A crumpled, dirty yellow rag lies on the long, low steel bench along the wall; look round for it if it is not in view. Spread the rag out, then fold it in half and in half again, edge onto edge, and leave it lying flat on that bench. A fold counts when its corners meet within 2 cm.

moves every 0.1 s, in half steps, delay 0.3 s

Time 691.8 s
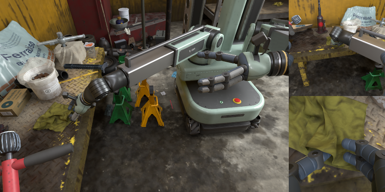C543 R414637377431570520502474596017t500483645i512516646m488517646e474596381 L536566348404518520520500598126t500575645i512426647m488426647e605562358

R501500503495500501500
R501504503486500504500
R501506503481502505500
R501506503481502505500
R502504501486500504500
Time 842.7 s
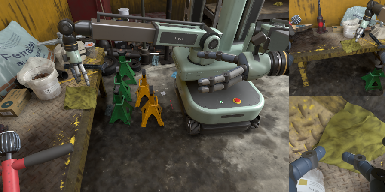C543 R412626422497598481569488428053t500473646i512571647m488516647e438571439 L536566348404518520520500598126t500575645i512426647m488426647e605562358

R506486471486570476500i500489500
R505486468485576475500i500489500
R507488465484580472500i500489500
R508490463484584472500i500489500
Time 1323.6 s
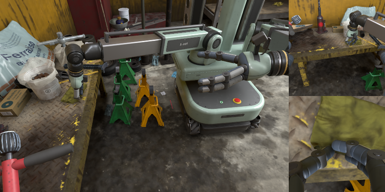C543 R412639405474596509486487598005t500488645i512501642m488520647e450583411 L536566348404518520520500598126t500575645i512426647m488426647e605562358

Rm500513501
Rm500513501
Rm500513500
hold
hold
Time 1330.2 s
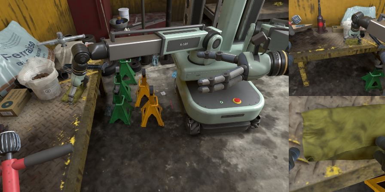C543 R410637409462592512519496598112t500435646i512564647m488564647e456584413 L536566348404518520520500598126t500575645i512426647m488426647e605562358

R502502501
hold
hold
hold
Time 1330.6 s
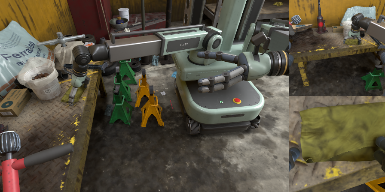C543 R410638409461591511519496598112t500435646i512564647m488564647e456585413 L536566348404518520520500598126t500575645i512426647m488426647e605562358

R500498500497500501500
R500500500495500501500
R502500501495500501500
hold
R502500501497500501500
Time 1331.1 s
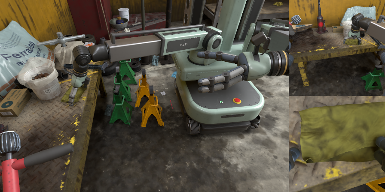C543 R410639409461592511519497598112t500435646i512564647m488564647e456586413 L536566348404518520520500598126t500575645i512426647m488426647e605562358

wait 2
Rt500507500
hold
Rt500507500
hold
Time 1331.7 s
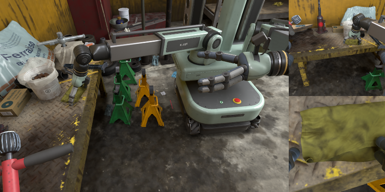C543 R410639409461591509519499598112t500435646i512564647m488565646e457586414 L536566348404518520520500598126t500575645i512426647m488426647e605562358

hold
hold
hold
hold
hold
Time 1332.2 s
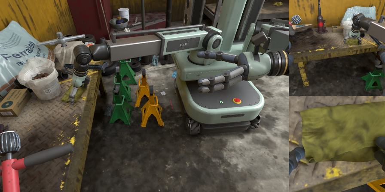C543 R410639409461591509519499598104t500443646i512564647m488565646e457586414 L536566348404518520520500598126t500575645i512426647m488426647e605562358

Rt500506500
hold
hold
hold
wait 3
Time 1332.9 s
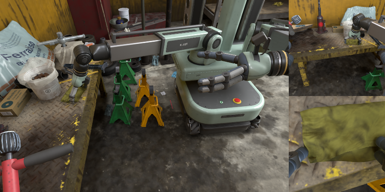C543 R410639409461591509519499598099t500449646i512564647m488565646e457586414 L536566348404518520520500598126t500575645i512426647m488426647e605562358

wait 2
R500502500500500500500
R500504500503500499500
R501504498505500499500
R500504500
R502504501503500499500t500501499
Rt500504498m500499500
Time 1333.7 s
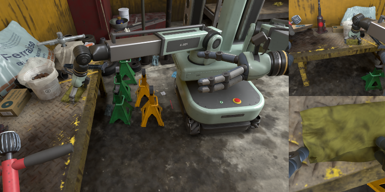C543 R410639409461591510519497598098t500449646i512564647m488565646e456586414 L536566348404518520520500598126t500575645i512426647m488426647e605562358

Rt500505498
Rt500507498
Rt500508499
Rt500507500
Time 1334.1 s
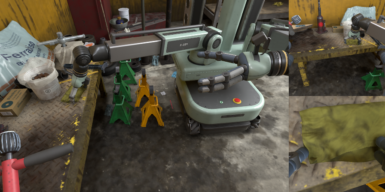C543 R410639409461591511519496598097t500450644i512564647m488564646e456586413 L536566348404518520520500598126t500575645i512426647m488426647e605562358

Rt500501502
Rt500495504
R500502500t500488504
Rt500484502
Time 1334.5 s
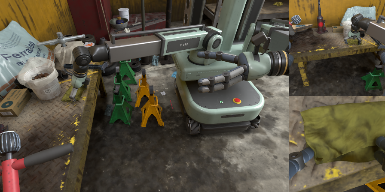C543 R410639409461591512519495598089t500458643i512564647m488564646e456586413 L536566348404518520520500598126t500575645i512426647m488426647e605562358

R499504497503500499500t500479499
R501506498505500499500t500479497
R501504498t500486496
Rt500499497
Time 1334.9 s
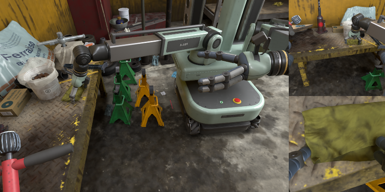C543 R410639409461591511519497598097t500449647i512564647m488564646e456586413 L536566348404518520520500598126t500575645i512426647m488426647e605562358

Rt500503498
R501500498t500502499
Rt500500499
Rt500499499m500500502
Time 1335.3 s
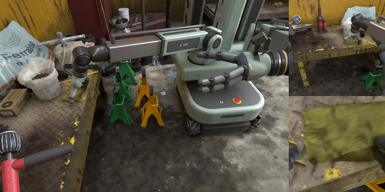C543 R410639409461591512519495598112t500435643i512564647m488564646e456586413 L536566348404518520520500598126t500575645i512426647m488426647e605562358

Rt500499498
Rm500501501
Rm500503501
Rm500504500
Rm500505500
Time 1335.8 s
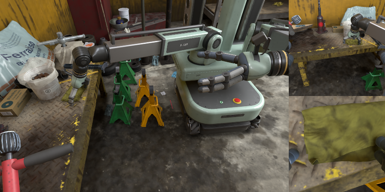C543 R410639409461591513519494598112t500435641i512564647m488565647e456586412 L536566348404518520520500598126t500575645i512426647m488426647e605562358

Rm500505499
hold
hold
Rt500499499m500501500
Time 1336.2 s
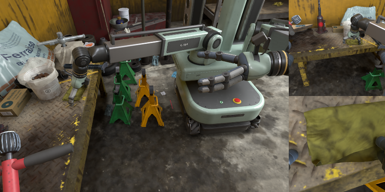C543 R410639409462591513519494598115t500435640i512564647m488570647e456586412 L536566348404518520520500598126t500575645i512426647m488426647e605562358

Rt500500499
Rt500501499
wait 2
R500494500
R502488501
R502484501
R502482501
R506480501
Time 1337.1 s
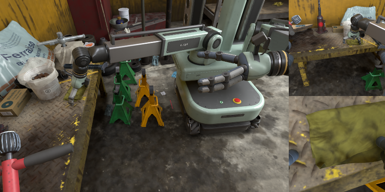C543 R410639409462591513519494598116t500436639i512564647m488574647e456586412 L536566348404518520520500598126t500575645i512426647m488426647e605562358

R511474504
R515470506
R517468507
R517468507
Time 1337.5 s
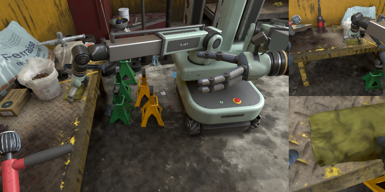C543 R410637409462591513519494598116t500436639i512564647m488574647e456584412 L536566348404518520520500598126t500575645i512426647m488426647e605562358

R517468507
R517468507
R515468506
R511476504
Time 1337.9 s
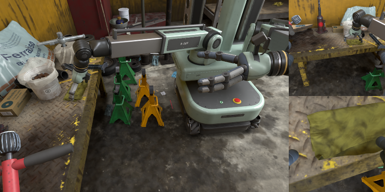C543 R413632410461591513519494598116t500436639i512564647m488574647e458581413 L536566348404518520520500598126t500575645i512426647m488426647e605562358

hold
hold
hold
R496506502501496498500t500504506i500495500m500494500
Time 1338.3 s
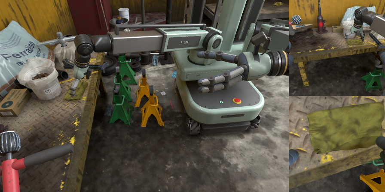C543 R415628411461591513519494598116t500436639i512564647m488574647e461577414 L536566348404518520520500598126t500575645i512426647m488426647e605562358

R489514503503494499500t500504507m500488500
R485520505503492499500i500495500m500489500
R484520504504492500500t500501502i500499500
R484520504503492499500t500507502i500495501m500500501
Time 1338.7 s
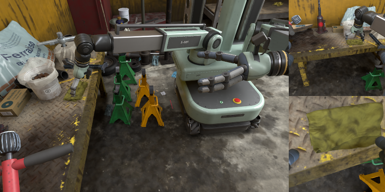C543 R415628411462592513518494598112t500437642i512562647m488570647e461577414 L536566348404518520520500598126t500575645i512426647m488426647e605562358

R484520504504492500500t500501500i500499500m500497499
R490518506t500505502i500493501m500494501
R495518504504498500500t500514501i500487501m500485501
R501516503t500500499i500499500m500499500
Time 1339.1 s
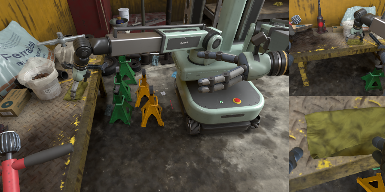C543 R412632412462591513513492599101t500442646i512558647m488563647e458580415 L536566348404518520520500598126t500575645i512426647m488426647e605562358

R502514501503500499500t500495498i500506499m500502499
R501508503
R501504505
R500500507t500498500
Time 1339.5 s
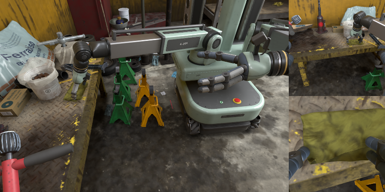C543 R411635413461591514512489599087t500448647i512551648m488554648e457583415 L536566348404518520520500598126t500575645i512426647m488426647e605562358

R503498506
R503498506
R503498506
hold
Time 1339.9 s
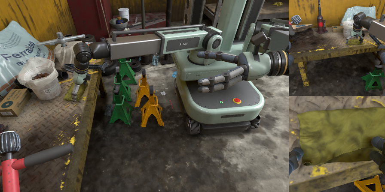C543 R411637413462591515512489599100t500441645i512558647m488558647e457584415 L536566348404518520520500598126t500575645i512426647m488426647e605562358

hold
hold
R501500503
R501502503
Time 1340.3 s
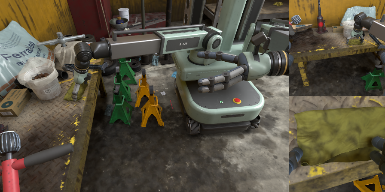C543 R411637414462591515512489599101t500440645i512558647m488558647e457584416 L536566348404518520520500598126t500575645i512426647m488426647e605562358

R500504504498500499500
R501504503496500500500
R501502503493500500500
R502502501492500502500
R502502501492500502500
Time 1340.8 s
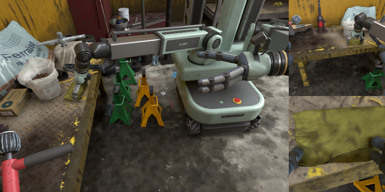C543 R411638415462591514512489599101t500440645i512558647m488558647e457585417 L536566348404518520520500598126t500575645i512426647m488426647e605562358

R502502501492500502500
hold
hold
Rt500501500
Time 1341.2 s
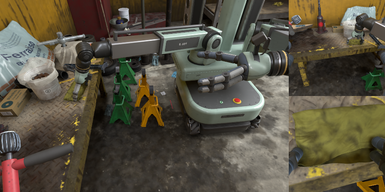C543 R411638415461592510512494599101t500440645i512558647m488558647e458585419 L536566348404518520520500598126t500575645i512426647m488426647e605562358

hold
hold
Rm500504500
Rm500507500
Rm500507500
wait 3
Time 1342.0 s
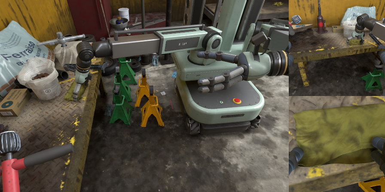C543 R411639415461592508512496599102t500441645i512558647m488561647e458586420 L536566348404518520520500598126t500575645i512426647m488426647e605562358

hold
hold
hold
Rm500505500
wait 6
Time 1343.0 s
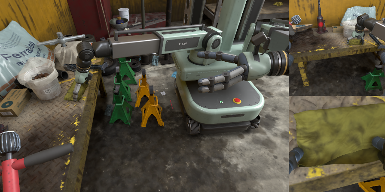C543 R411639415461592508512496599107t500441645i512558647m488571647e458586420 L536566348404518520520500598126t500575645i512426647m488426647e605562358

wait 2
R500494500
R500488500
R502484501
R502480501
R502480501
R500480500
hold
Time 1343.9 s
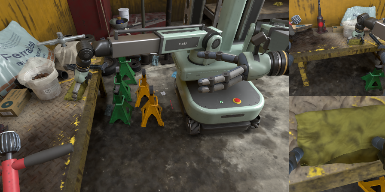C543 R411637415461592508512496599106t500441645i512558647m488571647e458585420 L536566348404518520520500598126t500575645i512426647m488426647e605562358

hold
hold
hold
Rt500501503i500504500m500496500
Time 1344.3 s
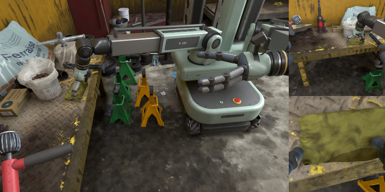C543 R411635415461592508512496599106t500441645i512558647m488571647e458583420 L536566348404518520520500598126t500575645i512426647m488426647e605562358

hold
Rt500500503m500496500
Rt500495501m500495500
Rt500493500
Rt500492499
Rt500492498
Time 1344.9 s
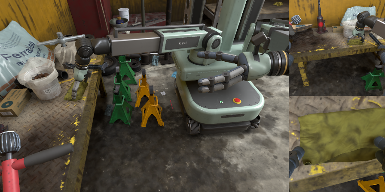C543 R411635415461592508512496599106t500441648i512562647m488566647e458583420 L536566348404518520520500598126t500575645i512426647m488426647e605562358

Rt500492498
Rt500493498
Rt500495499
Rt500497499
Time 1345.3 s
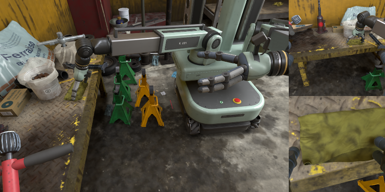C543 R411635415461592508512496599112t500433648i512562647m488562647e458583420 L536566348404518520520500598126t500575645i512426647m488426647e605562358

hold
hold
R503498499502502501500
R504498500503504499500
hold
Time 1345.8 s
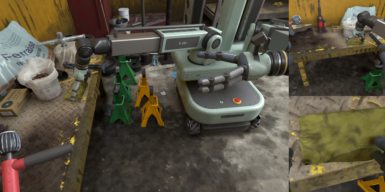C543 R411635415461592508512496599120t500425646i512562647m488562647e458583420 L536566348404518520520500598126t500575645i512426647m488426647e605562358

R503498502502502501500
hold
hold
hold
